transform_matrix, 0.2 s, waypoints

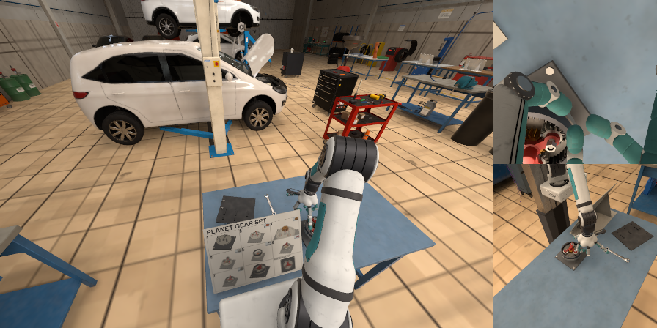R 500 -273 99, 0 0 -100, 8 -100 0, 23, tips 0 -19 132, 113 -36 129, 12 16 133, -11 16 133, -112 -36 129. Base. Camera 26 165 883, 76 -18 -63, -23 -97 0
matrix: 0.997 0.079 -0.005 0.500 0.079 -0.997 -0.004 -0.273 -0.005 0.004 -1.000 0.099; gripper: 0.023; thumb: 0.000 -0.019 0.132; index: 0.113 -0.036 0.129; middle: 0.012 0.016 0.133; ring: -0.011 0.016 0.133; little: -0.112 -0.036 0.129
base: 0.000 0.000 0.000

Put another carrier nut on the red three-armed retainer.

matrix: 0.939 0.343 -0.004 0.535 0.343 -0.939 0.004 -0.246 -0.002 -0.005 -1.000 0.099; index: 0.112 -0.036 0.129; middle: 0.011 0.015 0.133; little: -0.112 -0.037 0.130
